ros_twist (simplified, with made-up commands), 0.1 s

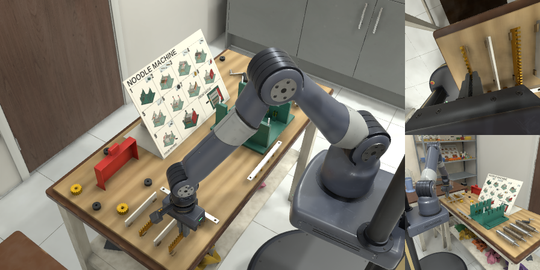R 402 336 807, 0 0 -100, 99 -10 0, 4. Base. Camera 46 876 1791, 35 -63 -69, -87 -50 1

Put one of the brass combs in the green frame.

twist: {linear: {x: 0.003, y: -0.005, z: 0.088}, angular: {x: 0.02, y: -0.06, z: -0.35}}
gripper: {position: 0.000}
cmd_vel: {linear: {x: 0.000, y: 0.000}, angular: {z: 0.00}}
